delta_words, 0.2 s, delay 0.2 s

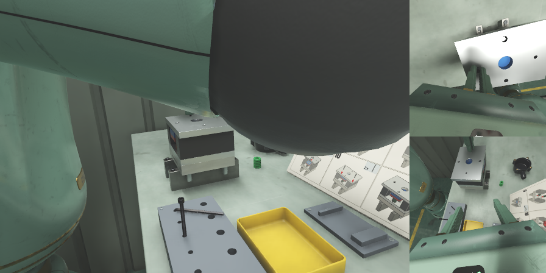R 128 39 419, -41 70 58, 81 0 58, 70. L -49 113 674, 0 100 0, -14 0 -99, 9. Base. Camera 287, -2 27 96, 100 7 0

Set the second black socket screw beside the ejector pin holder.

R right 0 L right 1 up 5 tipaway 0 close 9 B500500500
